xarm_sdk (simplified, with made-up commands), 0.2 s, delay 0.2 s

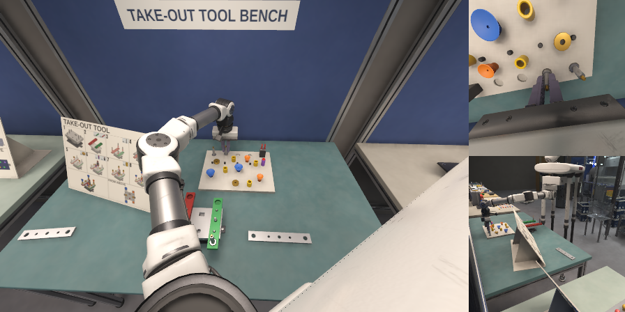R 817 -315 53, 1 1 -100, 52 86 1, 11. Base. Camera 242 -40 628, 62 -35 -70, -49 -87 0
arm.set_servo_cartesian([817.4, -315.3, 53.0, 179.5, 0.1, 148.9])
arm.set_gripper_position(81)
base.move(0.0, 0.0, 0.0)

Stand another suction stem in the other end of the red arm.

arm.set_servo_cartesian([786.9, -274.1, 111.1, 179.6, 0.2, 148.9])
arm.set_gripper_position(0)
base.move(-0.1, -0.1, 0.0)
